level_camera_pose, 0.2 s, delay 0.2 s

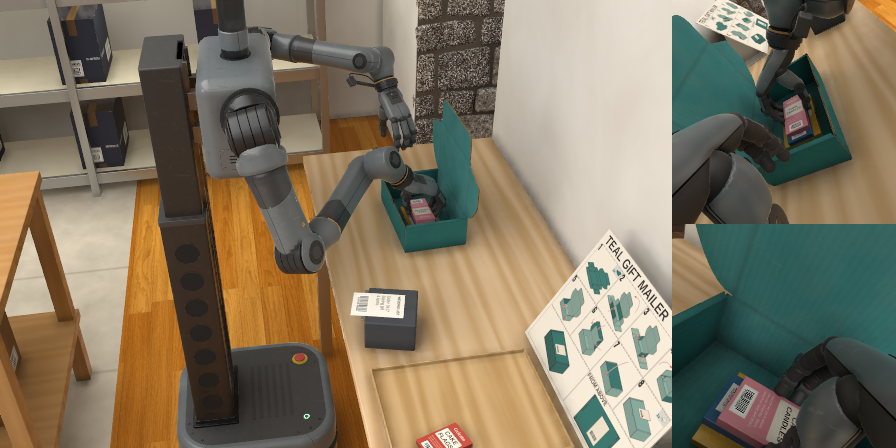R 192 1175 1741, 2 98 18, 98 -6 19, 46, tips 16 14 124, 26 76 125, 6 76 125, -15 76 121. L 125 1080 1940, 0 100 1, -47 -2 88, 72, tips 17 -2 124, 28 -91 125, 6 -91 125, -17 -91 121. Base. Camera 2021, -2 57 82, 100 3 0
R548794685502598518598494519046t500500500i500500500m500500500r500500500 L531770735500600501453498588072t500500500i500500500m500500500r500500500 B500500500

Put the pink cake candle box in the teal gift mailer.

R548796685503598518598494519049t500499500i500501500m500501500r500501500
